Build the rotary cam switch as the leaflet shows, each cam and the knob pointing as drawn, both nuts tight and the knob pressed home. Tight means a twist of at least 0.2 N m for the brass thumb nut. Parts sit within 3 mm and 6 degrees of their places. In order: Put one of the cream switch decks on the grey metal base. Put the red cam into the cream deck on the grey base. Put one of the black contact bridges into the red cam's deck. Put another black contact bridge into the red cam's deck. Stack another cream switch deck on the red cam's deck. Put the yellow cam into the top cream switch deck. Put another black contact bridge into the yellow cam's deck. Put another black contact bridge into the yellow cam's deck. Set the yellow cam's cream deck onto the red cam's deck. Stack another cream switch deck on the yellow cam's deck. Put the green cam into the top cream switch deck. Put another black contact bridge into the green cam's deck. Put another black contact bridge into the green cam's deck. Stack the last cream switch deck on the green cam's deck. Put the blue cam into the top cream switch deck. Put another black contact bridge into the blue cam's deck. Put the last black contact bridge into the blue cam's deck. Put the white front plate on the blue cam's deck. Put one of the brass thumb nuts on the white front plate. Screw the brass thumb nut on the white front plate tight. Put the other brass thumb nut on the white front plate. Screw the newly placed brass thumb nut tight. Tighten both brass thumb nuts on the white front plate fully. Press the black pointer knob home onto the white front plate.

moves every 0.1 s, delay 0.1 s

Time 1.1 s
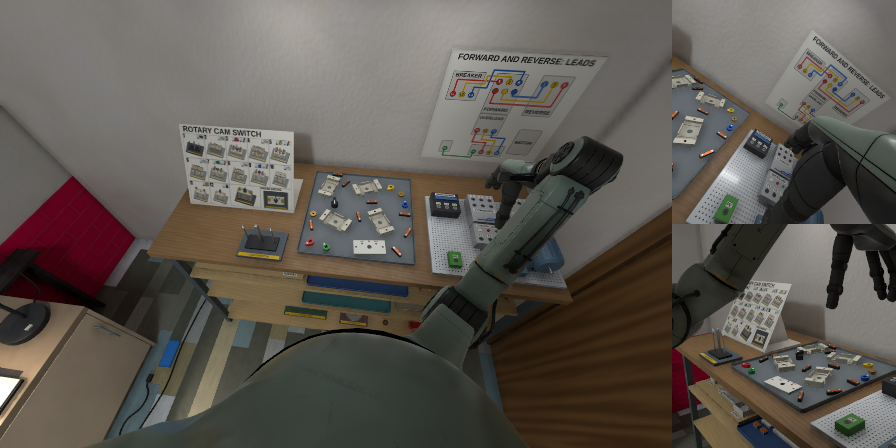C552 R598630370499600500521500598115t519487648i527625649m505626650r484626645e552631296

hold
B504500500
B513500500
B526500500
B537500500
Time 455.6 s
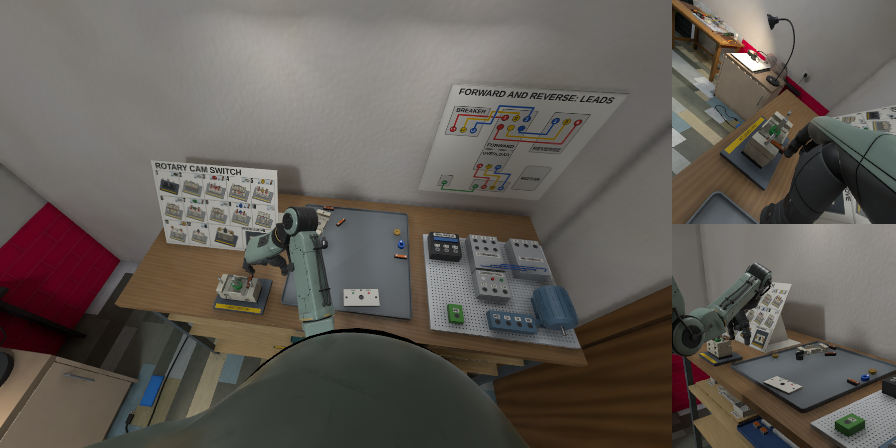C552 R442688352500600499400500505055t519505649i519606650m508553589r487548579e490659276

R500499494
R499499494
R499499495
R499499495
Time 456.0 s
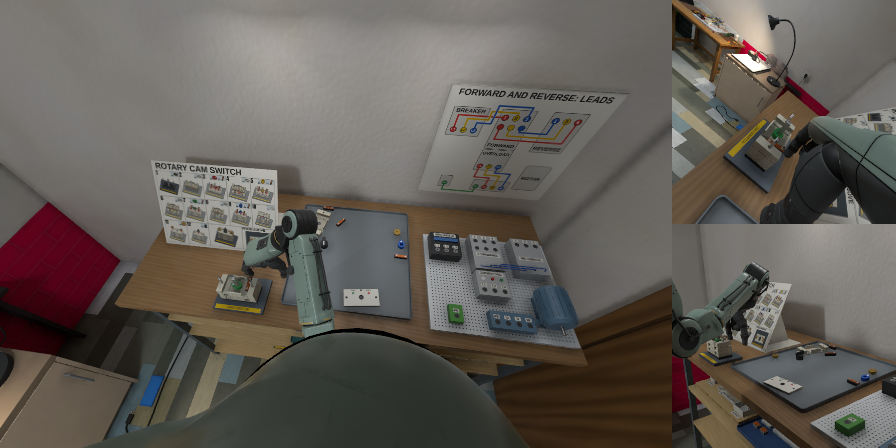C552 R442687349500600499400500505055t519505649i519606650m508553589r487548579e491660274

R499500496
R499500496
R500499497
R500499497
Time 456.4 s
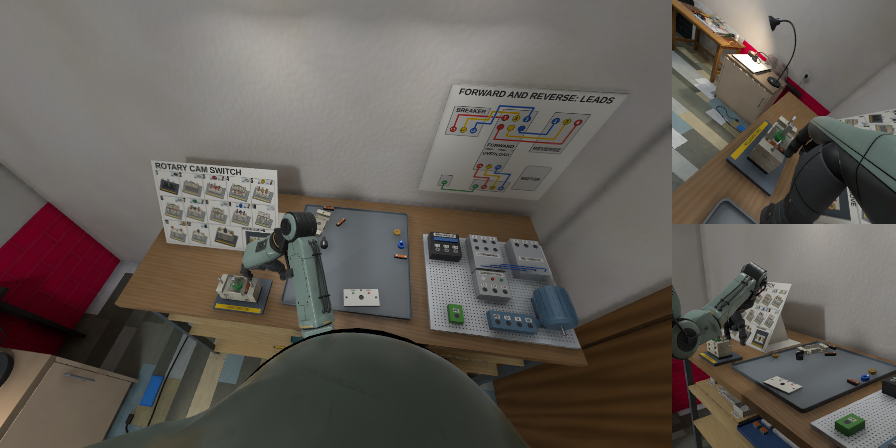C552 R441687347500600499400500505055t519505649i519606650m508553589r487548579e491660273

hold
hold
hold
R501498503
R502495507
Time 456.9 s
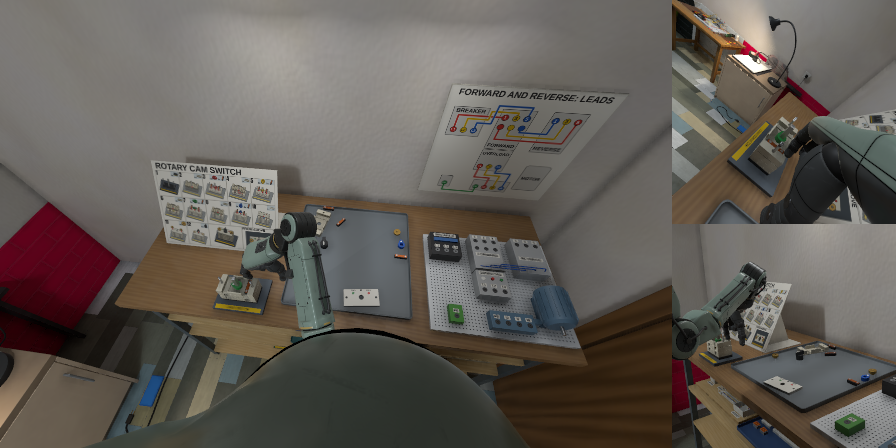C552 R441687347500600499400500505055t519505649i519606650m508553589r487548579e491660273

R504492510500501500500
R508491512500502500500
R515493512500506500500
R522494512500509500500t500501500
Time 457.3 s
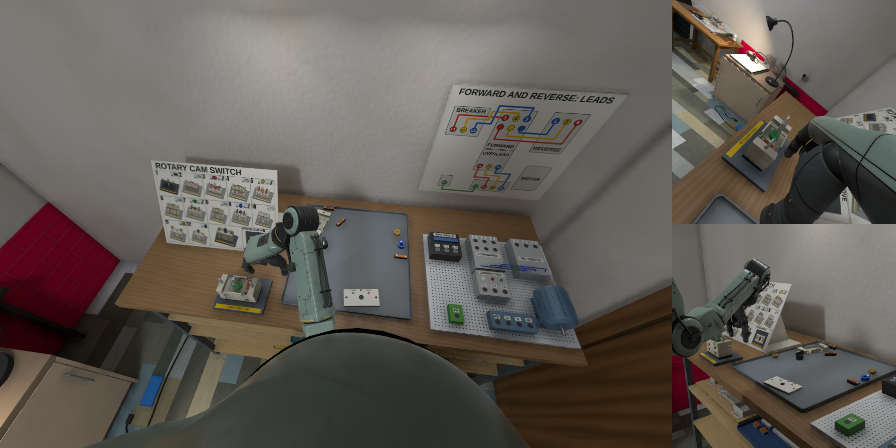C552 R443684351500600499400500507055t519505649i519606650m508553589r487548579e491659276

R528494515500512500500
R531496520500513500500t500502500i500499500
R529501526500512500500t500505500i500496500
R527505531500510499500t500505499
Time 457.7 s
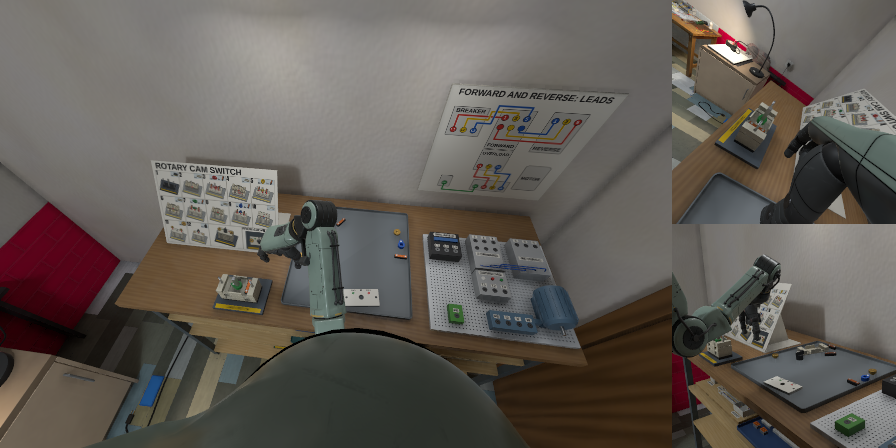C552 R455682358499600498403500524054t519506649i519606650m508553589r487548579e494659277

R527508533500509499500t500505497i500496499
R527509534501509499500t500505493i500495493
R526509534501509499500t500504493i500495492
R526508534501509500500t500504492i500495490
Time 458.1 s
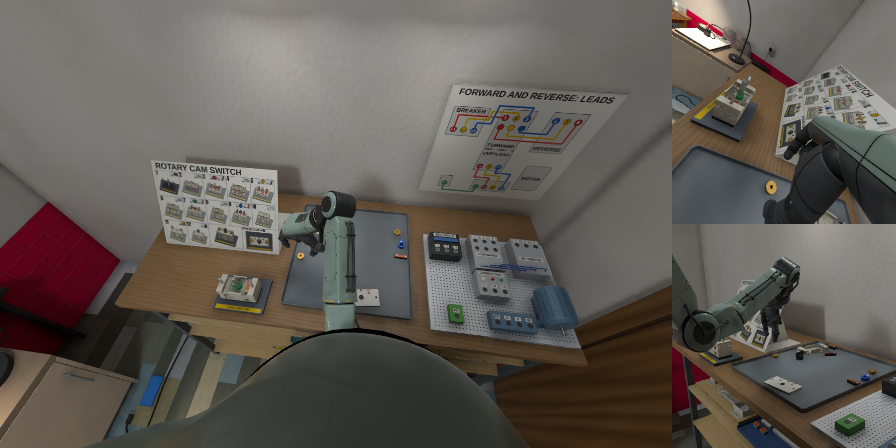C552 R467685372500600498407500538044t520513646i520600648m508553589r487548579e498656284

R526508535501510500500t501506490i501496492
R526508535501510499500t502507488i502495490
R526508535501509499500t502506491i502493492
R527508535501509500500t501506496
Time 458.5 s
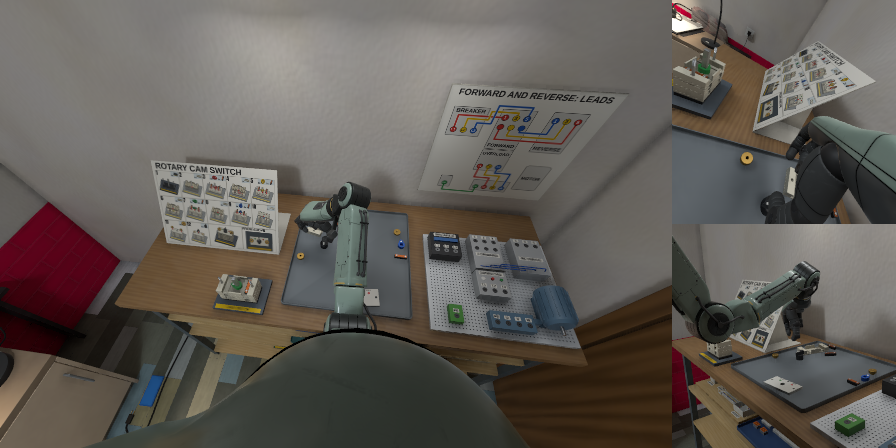C552 R479689388499600498414500551033t521521633i521593636m508553589r487548579e501651293

R527508534501509500500t500507499i501494498
R526507534501509499500t500509500i501492500
R524507532501509499500i501490500
R521508528502508499500i501495500
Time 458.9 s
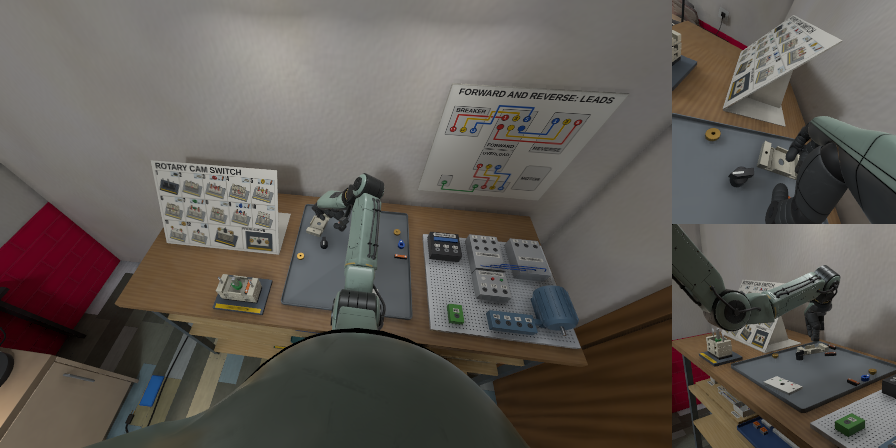C552 R491692403499600497422501562021t522529629i522585631m508553589r487548579e506645304

R517509522502506499500t501506500i501495500
R513510517501505500500t500496499i500498499
R509512513501504500500t501499498i501495498m500500498r500500499
R507515511t500498500i500498500m499500500r500500501
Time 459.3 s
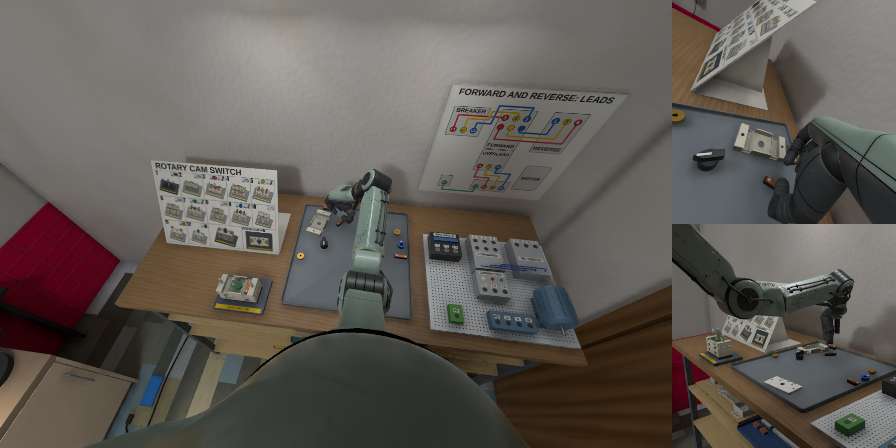C552 R499696413499600498428501570011t522535629i524577631m508553589r487548579e510638311

R505516509501502499500t500503501m500500501
R505516508t500504501r500500501
R504513506501502500500t500505500
R503509504t500502499i500497499m500500499r500500499
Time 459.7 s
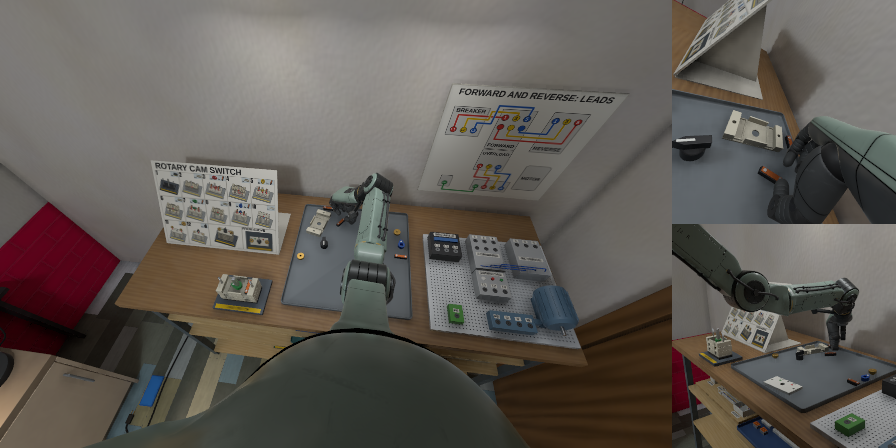C552 R502703418499600498431501572011t522534629i524576631m508552590r487548580e511634315

R501505502i500499500m499500500r500500499
hold
Rt500503499i500497499m500500499r500500499
Rt500501501i500501500m501500500r500500501
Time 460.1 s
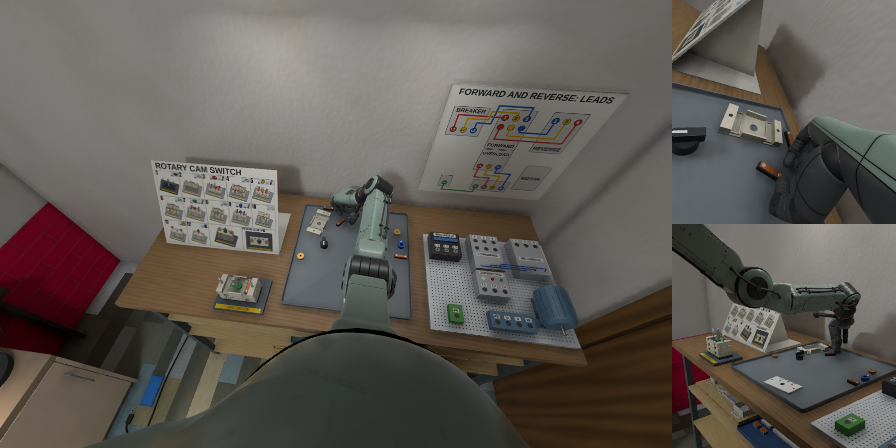C552 R503706419499600499432500573008t522537628i524574631m507552590r487548579e512633317

Ri500499500r500500501
R501502500t500499500m500500501
R501503499500501499500t500502499i500497499m500500498r500500498
R501504499t500500499i500499500m499500500r499500500
